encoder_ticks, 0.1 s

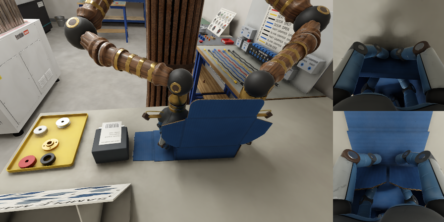R joints 34 57 -98 90 57 -83 -75, 651 -81 20, 0 0 -100, -70 71 0, 49, tips 0 -36 178, 35 0 178, 0 32 178, -30 0 178. L joints 38 69 -107 89 71 -76 -79, 663 158 31, -6 0 -100, 71 70 -5, 18, tips 0 20 171, 17 4 169, -4 -17 169, -18 -4 170. Torso joints 500. Base. Camera 1075 -183 549, -76 12 -64, 11 99 6
2437,2702,938,3073,2697,1099,1198,49,0,-36,178,35,0,178,0,32,178,-30,0,178,2483,2830,832,3057,2858,1188,1146,18,0,20,171,17,4,169,-4,-17,169,-18,-4,170,500,0,0,2048

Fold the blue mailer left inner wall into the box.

2435,2716,954,3088,2716,1072,1203,67,0,-43,179,42,1,179,0,40,179,-38,0,179,2481,2827,830,3047,2861,1187,1141,3,0,17,170,10,0,165,0,-8,165,-8,0,165,500,0,0,2048
